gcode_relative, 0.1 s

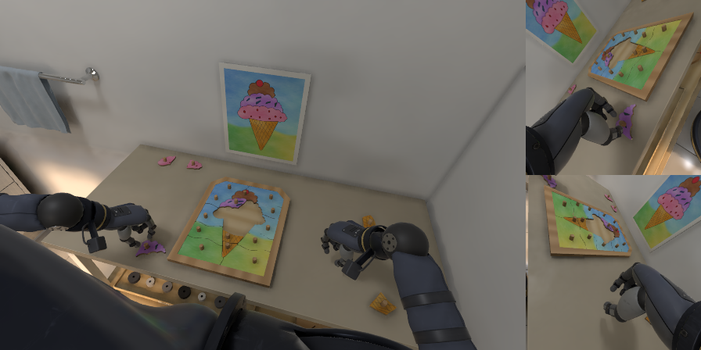R 434 -276 74, 2 0 -100, 69 72 2, 12, tips 15 27 124, 15 66 126, 6 43 74, -10 41 66, -21 39 59. L 365 214 47, 0 0 -100, -87 50 0, 9, tips 15 -30 125, 15 -64 125, 6 -44 74, -10 -40 66, -21 -40 59. Base. Camera 62 -170 656, 71 16 -68, 25 -97 4

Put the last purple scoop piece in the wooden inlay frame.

T1 G91 G1 X-7.8 Y-18.4 Z0.5 A-0.1 B0.1 C-2.3 S12.3
T2 G91 G1 X0.0 Y0.0 Z0.0 A0.0 B0.0 C0.0 S9.3
